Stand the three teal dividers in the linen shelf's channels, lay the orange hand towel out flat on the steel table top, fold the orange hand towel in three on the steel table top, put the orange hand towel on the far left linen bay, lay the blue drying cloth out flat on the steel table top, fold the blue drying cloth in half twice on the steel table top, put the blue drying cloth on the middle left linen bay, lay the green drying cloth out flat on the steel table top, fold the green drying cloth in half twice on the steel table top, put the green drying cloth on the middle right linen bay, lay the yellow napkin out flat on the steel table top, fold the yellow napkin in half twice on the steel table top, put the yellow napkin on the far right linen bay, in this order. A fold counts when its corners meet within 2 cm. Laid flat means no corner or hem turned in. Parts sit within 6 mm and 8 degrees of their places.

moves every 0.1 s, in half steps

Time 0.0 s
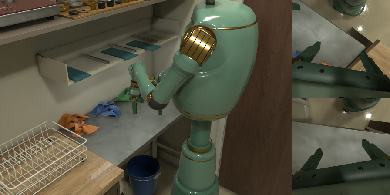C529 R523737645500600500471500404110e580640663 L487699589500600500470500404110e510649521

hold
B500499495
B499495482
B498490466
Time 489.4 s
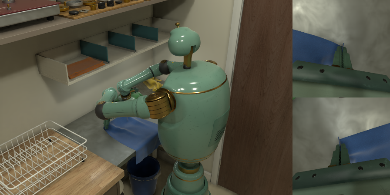C529 R469757671513598516579500439002e528679679 L434757625484596478421501562002e445689566

hold
L500498500
hold
hold
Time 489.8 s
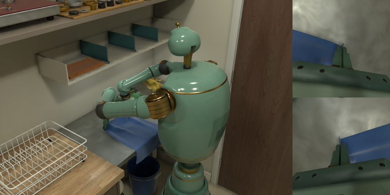C529 R469757671512598516579500439002e528679679 L433757625484596478421500561002e445689566

R500498500
hold
hold
hold
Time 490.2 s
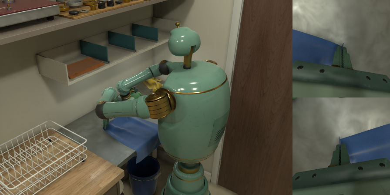C529 R469756671512598516579500439002e528679679 L433757625484596478421500561002e445689566

hold
hold
hold
B504501500
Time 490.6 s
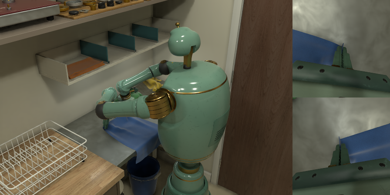C529 R469756671512598516579500439002e528679679 L433757625484596478421500561002e445689566

B509502500
B513503500
B515504501
B515503501
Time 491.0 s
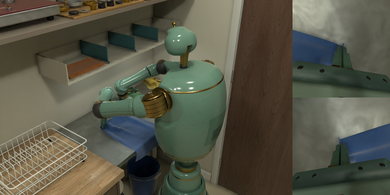C529 R464757673512598516579500439002e523679681 L428757627484596478421500561002e440689568

B511502500
hold
hold
hold
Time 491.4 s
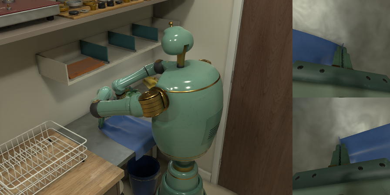C529 R461756674512598516579500439002e521679683 L426757628484596478421500561002e438689569

hold
hold
hold
hold
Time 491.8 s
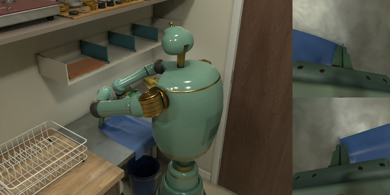C529 R461757674512598516579500439002e521679683 L426757628484596478421500561002e438689569

hold
hold
hold
hold
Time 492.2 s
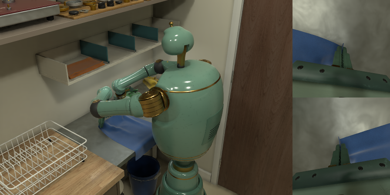C529 R461756674512598516579500439002e521679683 L426757628484596478421500561002e438689569

hold
hold
hold
hold
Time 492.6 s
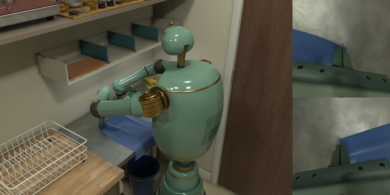C529 R461756674512598516579500439002e521679683 L426757628484596478421500561002e438689569

hold
hold
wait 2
R500496500e500502506 L500496500e496504499
Re501506510 Le489508499
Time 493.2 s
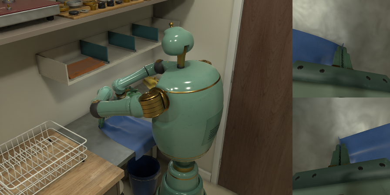C529 R461756674512598516579500439002e521679683 L426756629484596478421500561002e437689569

Re499508513 Le487510497
Re500508515 Le485512498
Re498512517 Le483514498
Re499512519 Le481516499
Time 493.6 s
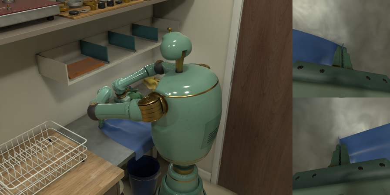C529 R461756674512598516579500439002e521681686 L426757628483596479421500561002e434692569

R502498500e499514519 Le479514499
Re498514517 Le479514499
Re498512515 Le482514501
Re497512513 Le484514500
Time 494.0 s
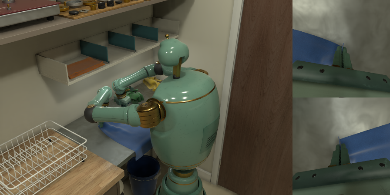C529 R461756674512598516579500439002e520684690 L426756628483596479421500561002e430695568

Re497512511 L501500498e486512502
R500500500e496510509 Le488508501
R500502500e498508507 L502500500e492508502
Re499506504 L502502500e494506501
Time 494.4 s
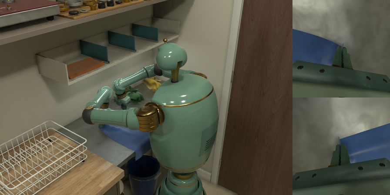C529 R461756674512598516579500439002e520686692 L426757628484596478421500561002e427697568

L500500500
hold
hold
hold
hold
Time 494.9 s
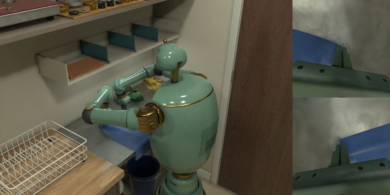C529 R461756674512598516579500439002e520686693 L426757628484596478421500561002e427697569

R497500503 L497502503502500500500
R492502508498500500500 L490504509501500498500
R485504514497500503500 L483506515503500497500
R480506520497500503500 L478508518507500496500
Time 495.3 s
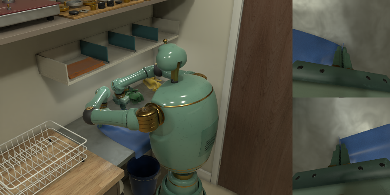C529 R459757676512598515579500439002e519688692 L424758630485597479421501561002e427699569

R477508522497500503500 L476508521507500496500
R474508521497500505500 L472508522507500496500
R473510523497500505500 L471510524507500496500
R471508524497500505500 L471510522509500496500
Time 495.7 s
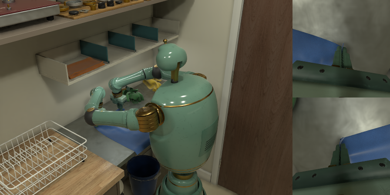C529 R453759682509599511579500439002e518691690 L417760636489598485421501561002e429702571

R471508524495500505500 L471508522509500496500
R473508523 L471508522507500496500
R475508523497500505500 L474508521505500497500
R478508520497500505500 L478508518505500497500
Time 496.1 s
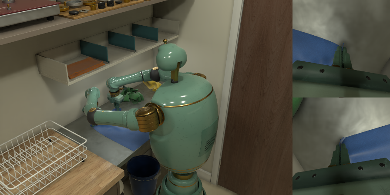C529 R447761687507599508579500439002e515694687 L411762640493599490421501561002e431703575

R482506519497500503500 L481506513506500499500
R489504513 L485504508
R496502507 L492504502
hold
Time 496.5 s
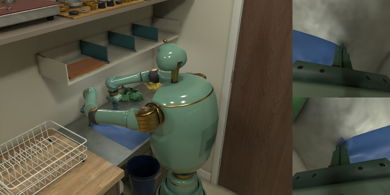C529 R444762689506600507579500439002e513696684 L408762642494599492421500561002e432704577

L500502498500500500500
hold
R500500502500500500515 L498502499500500500515
R497498505 L494500501502500500500
R492496508499500502523 L489498507501500498531
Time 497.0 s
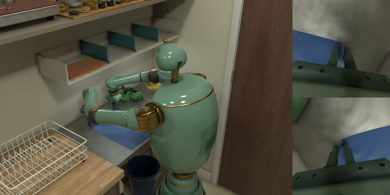C529 R444762690505600506579500439030e512696684 L407763643494600492421500561030e432704577

R488494509 L486494510501500498500
R488494511499500502517 L488492509504500499517
R488494509497500503500 L488494509504500499500
R488496509 L488496509
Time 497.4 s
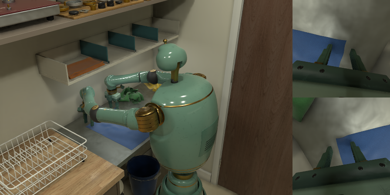C529 R441761692504600504579500439050e510696682 L404762645496600494421500561050e434703580

R491496506
hold
hold
hold
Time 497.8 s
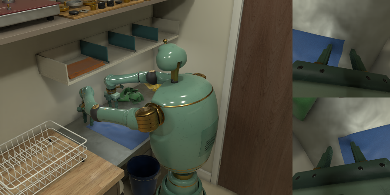C529 R440761692503600504579500439050e509696680 L404762645496600494421500561050e435702582

R504494499 L500494500502500500500
R504488499499500502503 L501486498503500497503
R506480499497500503500 L503480495503500497500
R507476496497500503494 L502476493503500497494
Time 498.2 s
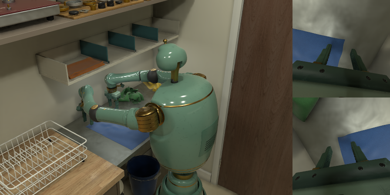C529 R441758692502600503579500439051e511695682 L404759645497600496421500561053e433702580

R507476496497500503500 L503474495505500497500
R506476499497500503500 L505474495505500497500
R506480499496500501500 L503478495503500497500
R506486499496500501500 L503484495503500497500
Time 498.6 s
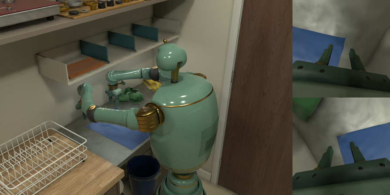C529 R442753692500600500579500439047e513692686 L405754644499600500421500561046e431700576

L501492498501500498500
R500498500500500500503
hold
R502498500500500500496
